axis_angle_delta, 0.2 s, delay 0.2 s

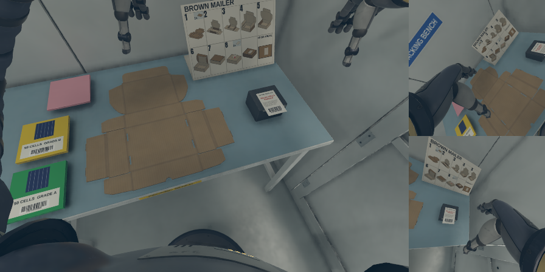R 552 -238 1209, 0 0 -100, 100 0 0, 96, tips 15 -12 123, 21 106 124, 4 106 125, -13 107 122, -28 104 102. L 494 193 1244, 0 0 -100, -100 0 0, 96, tips 15 12 123, 21 -106 124, 4 -106 125, -13 -107 122, -28 -104 102. Base. Head 7 58. Camera 120 9 1475, 52 6 -85, 12 -99 0

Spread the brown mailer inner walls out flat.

right position: -0.2 -0.2 0.0; rotation: 0.63 -0.75 -0.22 0.1
left position: 0.0 -0.3 0.0; rotation: 0.83 -0.51 -0.22 0.1
base: 0.7 0.0 2.2
